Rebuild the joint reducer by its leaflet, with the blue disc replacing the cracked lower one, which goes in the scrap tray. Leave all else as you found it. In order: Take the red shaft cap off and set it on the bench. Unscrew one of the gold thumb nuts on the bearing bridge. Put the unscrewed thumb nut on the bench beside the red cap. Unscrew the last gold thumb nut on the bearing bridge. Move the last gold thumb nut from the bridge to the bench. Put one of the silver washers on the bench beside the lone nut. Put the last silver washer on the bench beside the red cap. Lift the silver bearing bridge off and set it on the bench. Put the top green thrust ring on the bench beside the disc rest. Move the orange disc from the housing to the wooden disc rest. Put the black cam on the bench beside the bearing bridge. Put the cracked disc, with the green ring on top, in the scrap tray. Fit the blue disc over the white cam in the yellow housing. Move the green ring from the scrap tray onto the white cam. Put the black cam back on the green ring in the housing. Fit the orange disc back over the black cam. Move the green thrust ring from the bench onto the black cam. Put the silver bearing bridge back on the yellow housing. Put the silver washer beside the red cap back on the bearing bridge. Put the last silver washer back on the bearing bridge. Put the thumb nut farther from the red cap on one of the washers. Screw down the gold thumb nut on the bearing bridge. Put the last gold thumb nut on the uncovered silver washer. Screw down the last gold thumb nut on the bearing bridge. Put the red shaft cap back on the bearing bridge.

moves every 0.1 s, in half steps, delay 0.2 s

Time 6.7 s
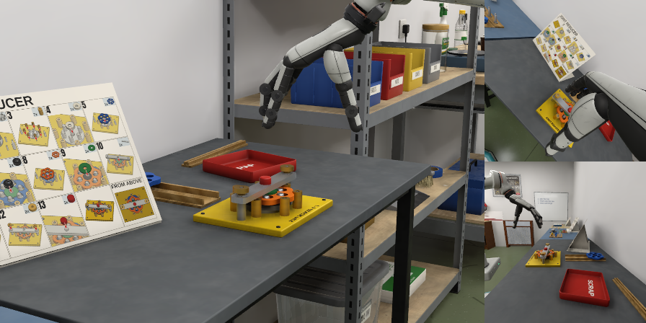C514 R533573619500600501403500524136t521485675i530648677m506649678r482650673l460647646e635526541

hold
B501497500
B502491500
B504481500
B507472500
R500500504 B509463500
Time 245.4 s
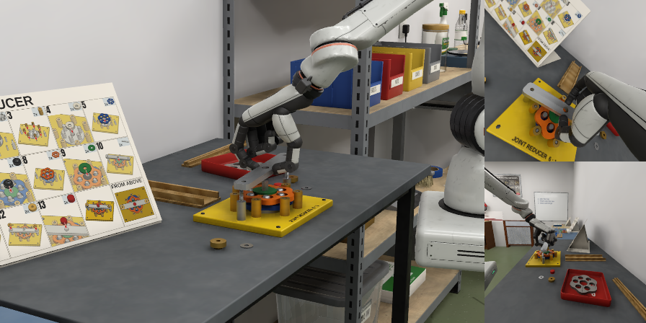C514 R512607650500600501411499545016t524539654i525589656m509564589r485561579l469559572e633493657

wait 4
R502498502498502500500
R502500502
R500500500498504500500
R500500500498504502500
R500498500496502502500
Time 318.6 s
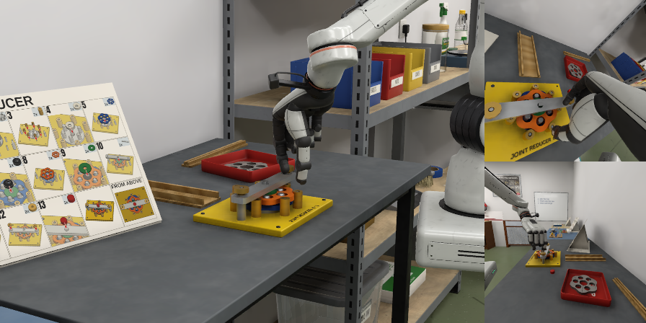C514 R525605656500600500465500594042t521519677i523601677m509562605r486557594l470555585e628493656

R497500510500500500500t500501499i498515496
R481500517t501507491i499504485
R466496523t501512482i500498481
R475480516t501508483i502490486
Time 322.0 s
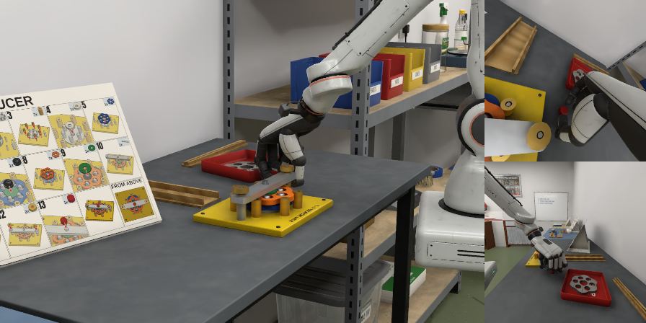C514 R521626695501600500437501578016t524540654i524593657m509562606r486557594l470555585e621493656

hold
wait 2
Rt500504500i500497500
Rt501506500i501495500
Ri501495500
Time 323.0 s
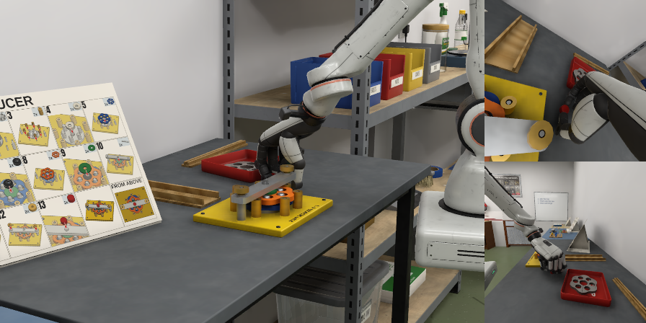C514 R522627695501600500438501578008t525546655i525588657m509562606r486557594l470555585e620493657

Rt503521490i504480488m500499495r500500496l501501496
Rt503523489i504479488m500500495r500500496l501501496
Rt503525489i504476487m500500495r500500496l501501496
Rm500500495r499500496l501501497
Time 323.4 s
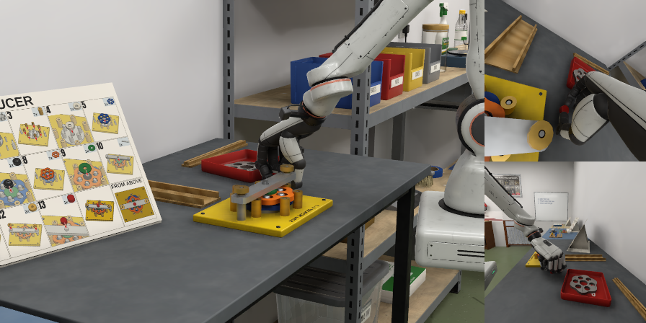C514 R522627695501600500438501578005t525547653i526585656m509561602r486558591l470556582e620493657

Rm500500496r499501496l500501497
Rt503524488m500500496r500501496l500501497
R500496500m500500496r500501496l500501497
R500480502m500501496r500501496l500501497
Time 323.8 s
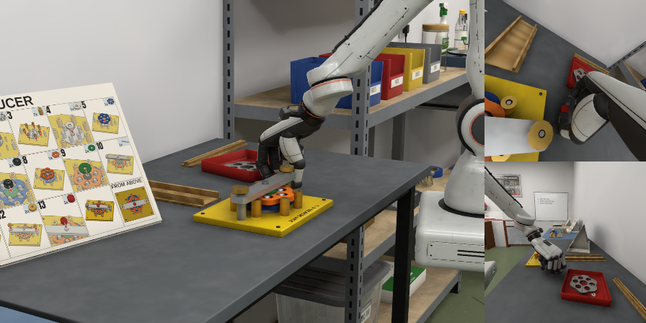C514 R522627695501600500438501578005t525547654i525585657m509561596r486558586l470558577e620493657

R500460502
R500444500m500502498r500502498l500501498
R502436500
R500432496
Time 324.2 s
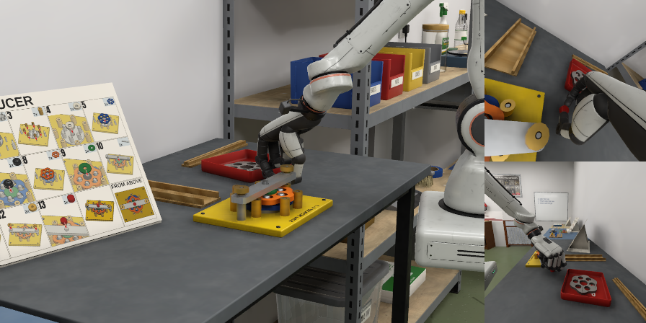C514 R521623695500600500438500578005t525547654i525585657m509562591r486559581l469559573e624493656

R497434490m500501499r499501499
R494446466
R488462443
R484480421500498500500
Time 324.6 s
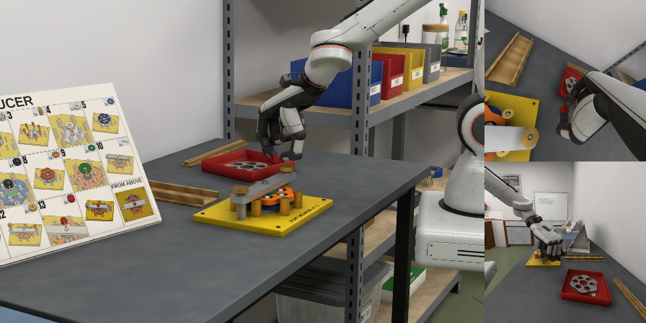C514 R521609694500600500438500578006t525547654i525585657m509564589r486560580l469560572e634493654

R481494409500496500500
R481498403498496498500
R481500401498496498500
R481500401
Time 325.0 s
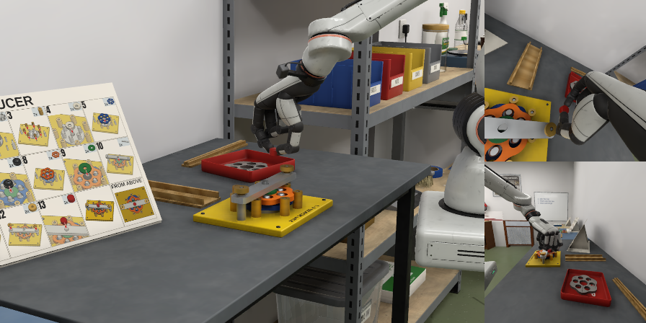C514 R518603678499600501437499578006t525547654i525585657m509564589r485561580l469560572e636493656

R481500407
R484502425496498498500
R490508445496496498500
R496520470
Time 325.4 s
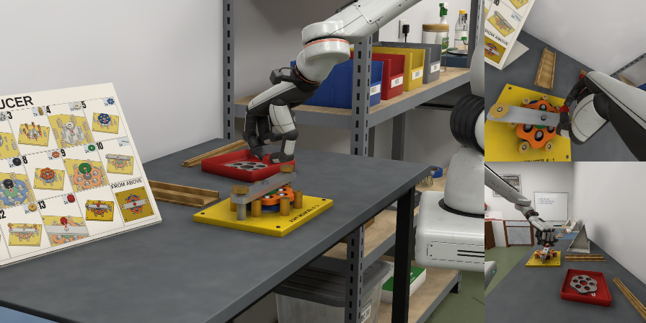C514 R514603658500600502436499577006t525547654i525585657m509564589r485561580l469560572e629493656

R499530488
R500522500
R500508502
hold
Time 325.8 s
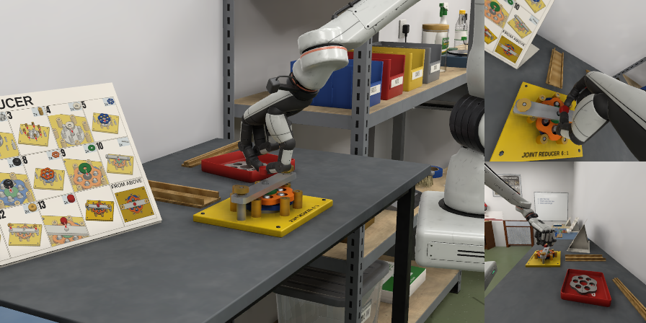C514 R512607649501600500435500576006t525547654i525585657m509564589r485561580l469560572e623493655

hold
hold
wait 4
R502502500
R502506502
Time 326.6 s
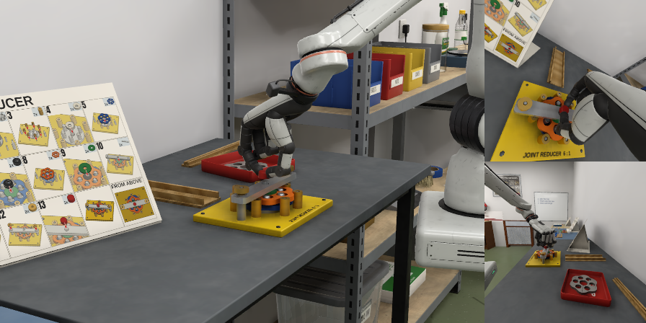C514 R512608649500600500434500576006t525547654i525585657m509564589r485561580l469560572e623493655

R502508502
R502508502
R500508502
R500508502
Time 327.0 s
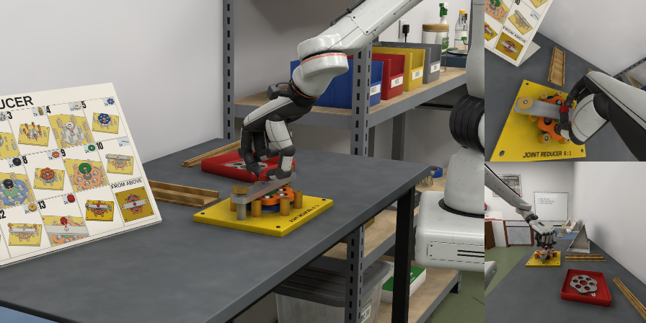C514 R512610650500600500435501576006t525547654i525585657m509564589r485561580l469560572e623493655

R500506502
R500498502
hold
hold
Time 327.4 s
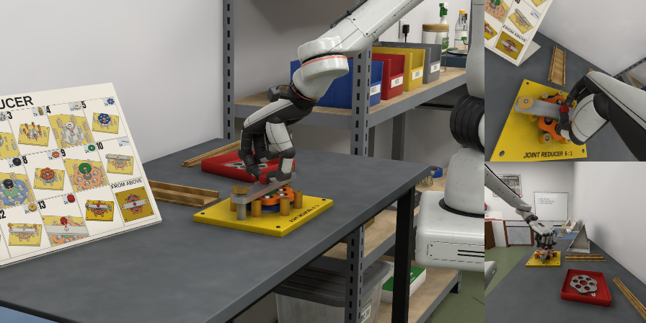C514 R512610650500600500434500575006t524547654i525585657m509564589r485561580l469560572e622493654

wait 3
R502500500
R504502498
R504502500
R502500504
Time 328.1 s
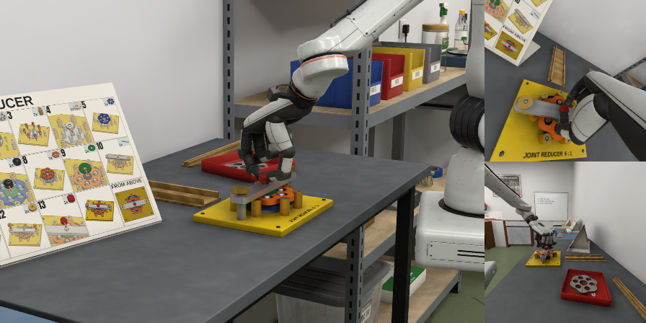C514 R512610650500600500434500576006t524547654i525585657m509564589r485561580l469560572e622493655

R500498506
hold
R498498504
R496500504
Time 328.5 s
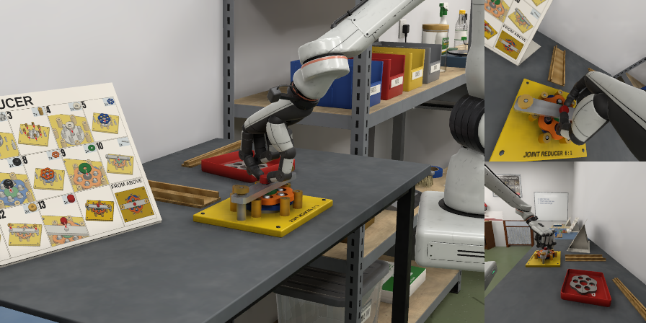C514 R512611650500600500434500575006t525547654i525585657m509564589r485561580l469560572e622493655

R496500502
R496498500
R498498498
R500498498
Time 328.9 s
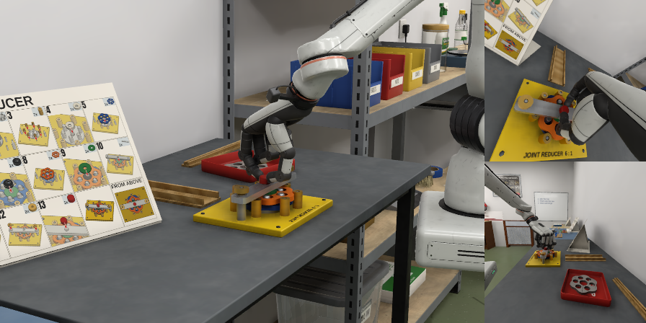C514 R512611650501600500434501576006t524547654i525585657m509564589r485561580l469560572e622493654

R502498498
R504498500
hold
hold
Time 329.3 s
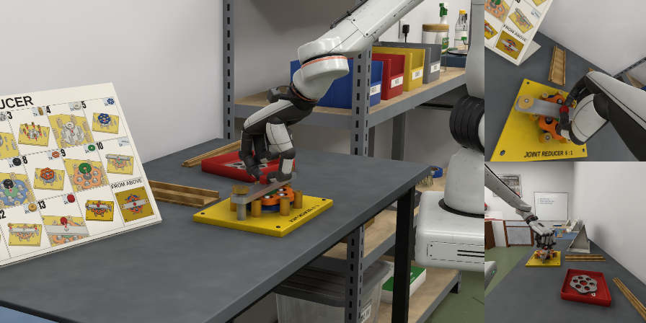C514 R512611649500600500434500576006t524547654i525585657m509564589r485561580l469560572e622493654

hold
R500500502
R498502502
R498502504
R500504502
Rt504525487
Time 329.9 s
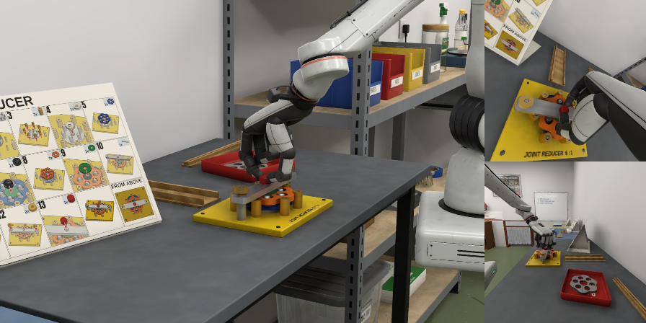C514 R512611649500600500434501576006t524547654i525585657m509564589r485561580l469560572e622493654

R500500502
hold
R500500502
hold
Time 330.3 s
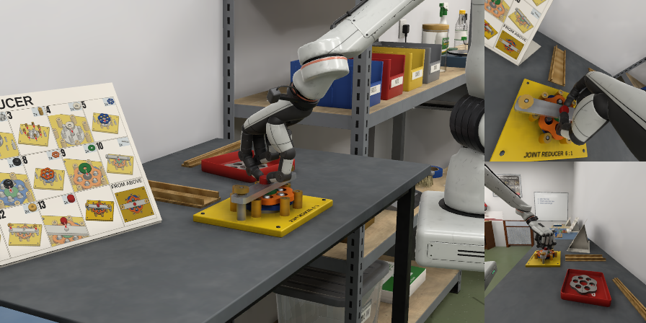C514 R512611649500600500434500575006t524547654i525585657m509564589r485561580l469560572e622493654

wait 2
R500502502
R500506502
R500510502
R500512502
hold
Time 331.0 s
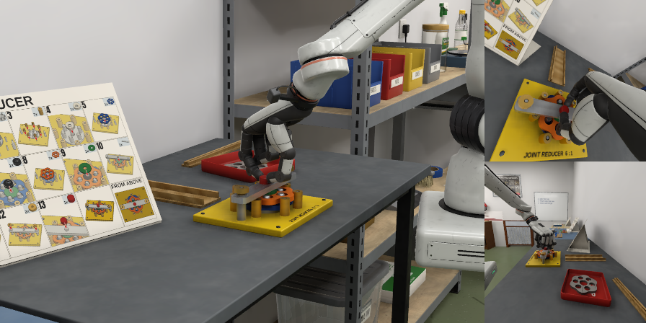C514 R512611649500600500434500575006t524547654i525585657m509564589r485561580l469560572e622493654

hold
R500504502t502513495i502487494
R500500500t500500501i500499500
Rt500499500i500501500
R500500500t500498500i500501500
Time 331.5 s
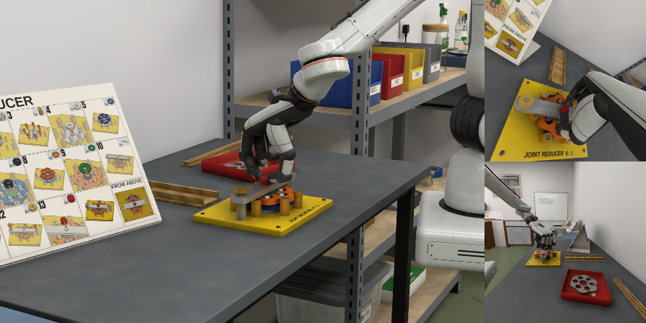C514 R512611649500600500434500575007t524547654i525585657m509564589r485561580l469560572e622493654

R500496502t500498499i500502499
R500490502t501498500i500502500
R500480500t500491500i499510499m500498506r500500504l501497503
R502472500t498487504i498514500m500497510r500499506l500498504
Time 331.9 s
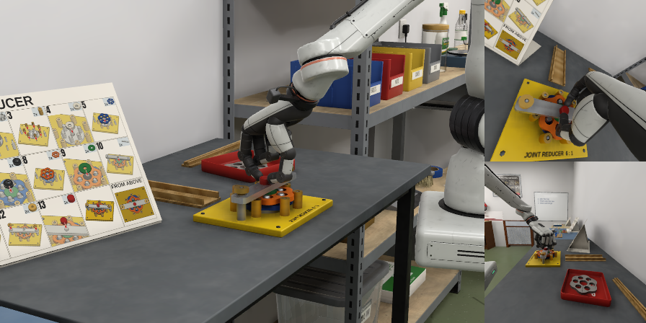C514 R512611649500600500434500576010t524544654i525587657m509564589r485561580l469560572e622493654

R502470502t495485513i497516510m500498511r501495507l501497508
R502474502t497487518i497516520m500500508r500498507l501499505
R500484500t502490516i499506517m500500506r500499507
Rt502496508i500501507l500500502
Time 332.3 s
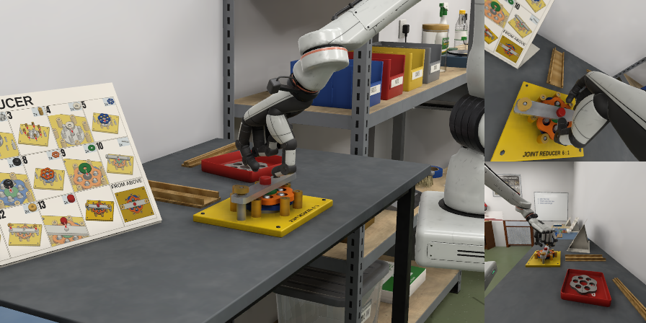C514 R512606649500600500434500576030t522530660i523602660m509561599r486558586l469557577e625493655

Rt500500503i500501503r500500503l500500502
Rt499501500m500500501l500500502
Rt500498501i500502501r500500501l501500502
Rt499498501l501500502
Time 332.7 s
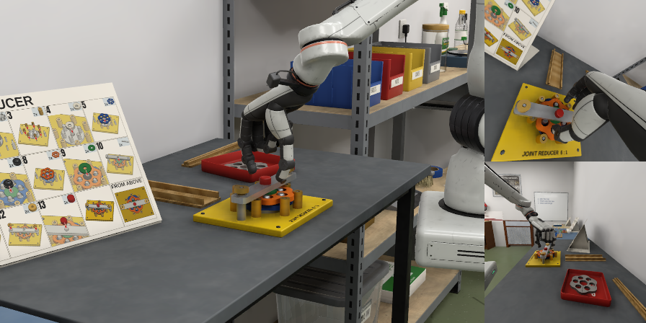C514 R512604649500600500434500576043t522522676i521611677m509561605r486557593l469556582e625493656

hold
Rl500499501
hold
Rt501500500
Rl501500500
R502496502t500497500i500503500
R502478502t500492500i500508500
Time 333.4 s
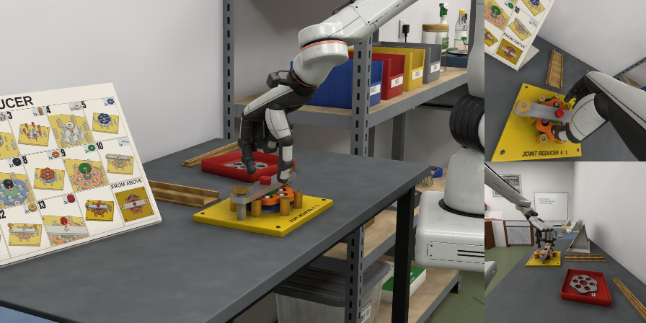C514 R512604649500600500434500576046t521520677i521613678m509561605r486557594l469555584e625493656

R504456502i500507500
R514436501
R526426502
R544420505
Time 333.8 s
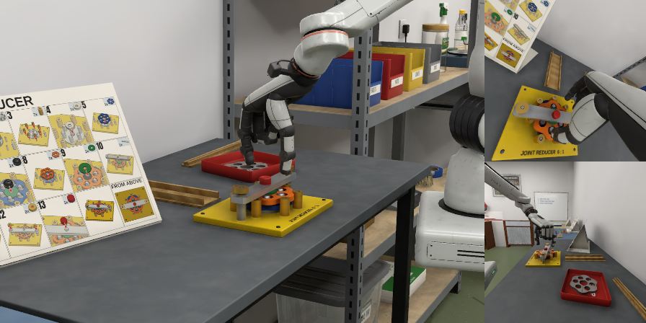C514 R513597649500600500435500576056t521513677i521620678m509561605r486557594l470555584e628493656

R558420504
R562422503
R558428504
R548442502
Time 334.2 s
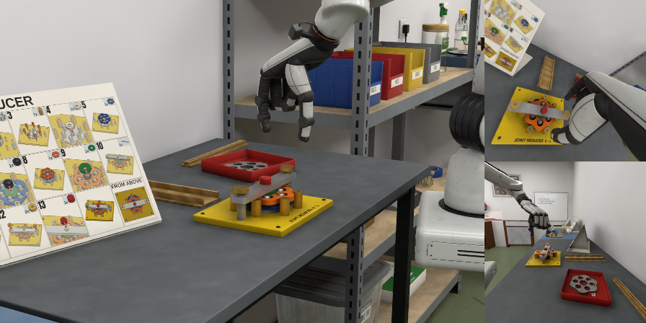C514 R523580650499600500435500576057t521512677i521620678m509561605r486557594l470555584e642494662

R532460504
R516480503
hold
hold
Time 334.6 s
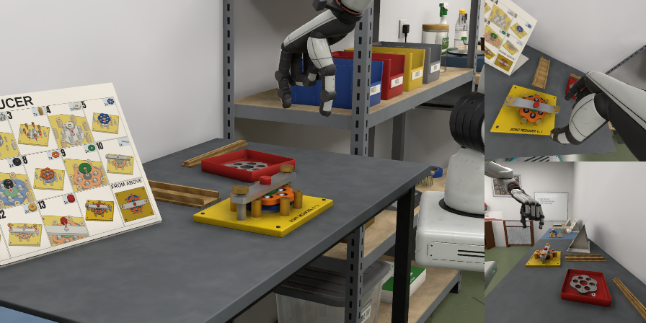C514 R532569650499600500435500576057t521512677i521620678m509561605r486557594l470555584e654498667

hold
hold
hold
hold
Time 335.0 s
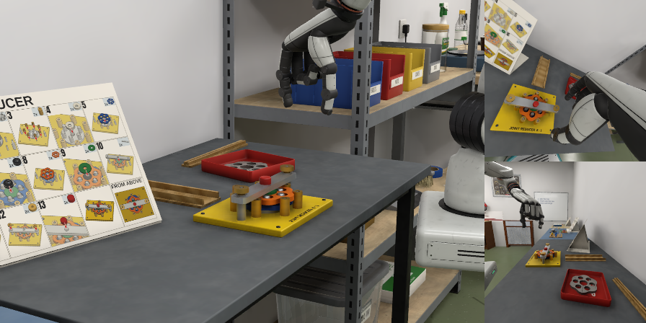C514 R532569650500600500435500576057t521512677i521620678m509561605r486557594l470555584e654498667

hold
hold
hold
hold
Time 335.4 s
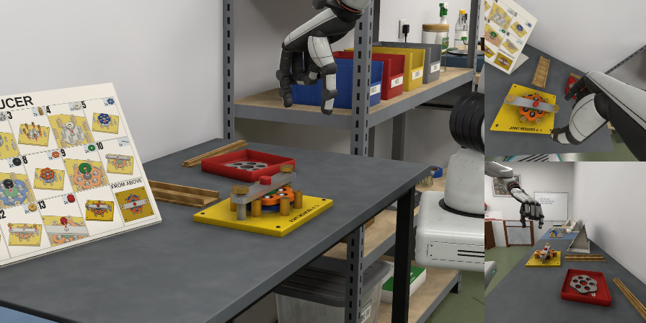C514 R532569650500600500435500576057t521512677i521620678m509561605r486557594l470555584e654498667

hold
hold
hold
hold
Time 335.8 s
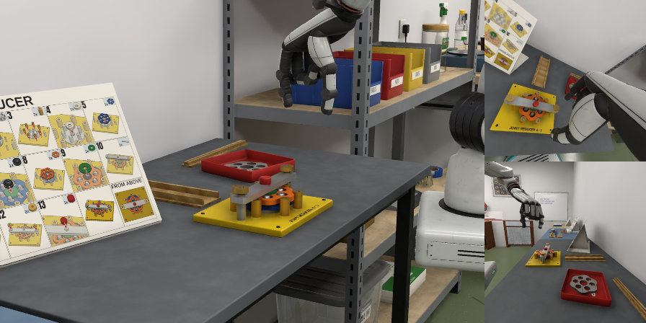C514 R532569650500600500435500576057t521512677i521620678m509561605r486557594l470555584e654498667

done
